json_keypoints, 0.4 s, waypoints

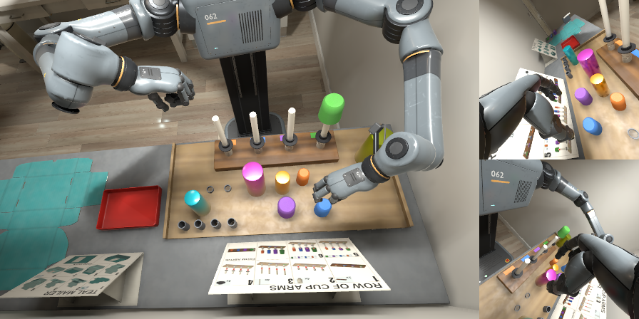R 437 -160 474, 0 1 -100, -18 98 1, 31, tips 17 14 124, 26 79 125, 6 44 75, -13 41 66. L 640 207 257, 1 -1 -100, -17 99 -1, 73, tips 16 -2 124, 28 -91 125, 6 -92 124, -13 -40 66. Base. Camera 848 23 948, -44 -9 -89, 8 99 -14
{"right": {"points": [437.0, -161.5, 593.5, 441.7, -185.4, 473.3, 432.4, -135.1, 473.8], "thumb": [17.2, 13.7, 123.7], "index": [26.5, 79.1, 124.8], "middle": [5.6, 43.8, 75.0], "ring": [-13.2, 40.7, 66.1]}, "left": {"points": [638.3, 207.4, 376.6, 631.5, 252.6, 256.2, 647.6, 160.5, 257.0], "thumb": [16.4, -1.6, 123.8], "index": [27.6, -91.5, 124.8], "middle": [5.6, -91.7, 124.5], "ring": [-13.1, -40.4, 66.4]}, "base": [0.0, 0.0, 0.000]}

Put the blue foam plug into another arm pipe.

{"right": {"points": [436.1, -160.9, 593.8, 440.8, -184.8, 473.6, 431.5, -134.6, 474.1], "thumb": [17.2, 13.4, 123.7], "index": [26.6, 78.6, 124.7], "middle": [5.6, 43.3, 74.7], "ring": [-13.4, 40.9, 65.6]}, "left": {"points": [641.2, 208.0, 253.7, 635.8, 253.8, 133.4, 652.1, 161.4, 134.1], "thumb": [16.4, -1.8, 123.8], "index": [27.2, -91.5, 124.8], "middle": [5.6, -91.9, 124.5], "ring": [-13.3, -40.7, 66.1]}, "base": [0.0, 0.0, 0.001]}
